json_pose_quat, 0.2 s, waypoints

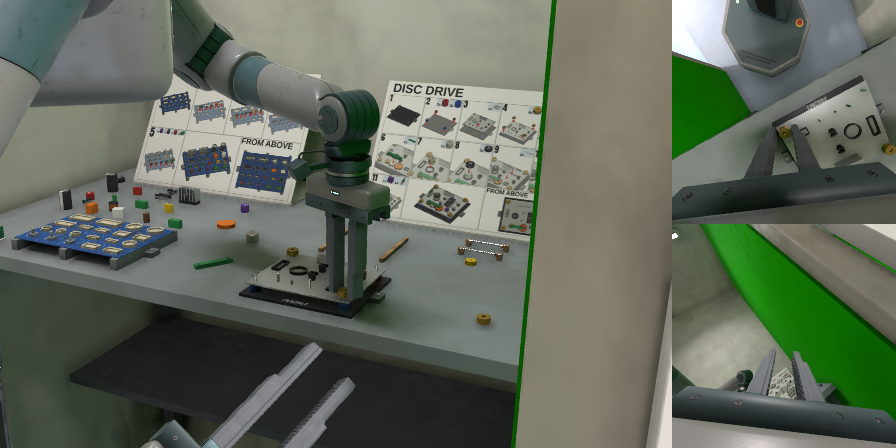R 221 -215 169, 81 36 46, 59 -43 -69, 30. L 412 247 42, 0 0 -100, -43 90 0, 28. Base. Camera 23 -802 512, 32 89 -31, 94 -33 1
{"right": {"position": [0.221, -0.215, 0.169], "rotation": [0.521, -0.505, 0.120, -0.678], "gripper": 0.030}, "left": {"position": [0.412, 0.247, 0.042], "rotation": [0.001, -0.219, 0.976, 0.001], "gripper": 0.028}, "base": [0.000, 0.000, 0.000]}

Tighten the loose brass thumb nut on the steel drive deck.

{"right": {"rotation": [0.522, -0.502, 0.118, -0.679]}, "left": {"position": [0.413, 0.247, 0.042], "rotation": [0.002, -0.447, 0.895, 0.000], "gripper": 0.003}, "base": [0.000, -0.001, 0.000]}
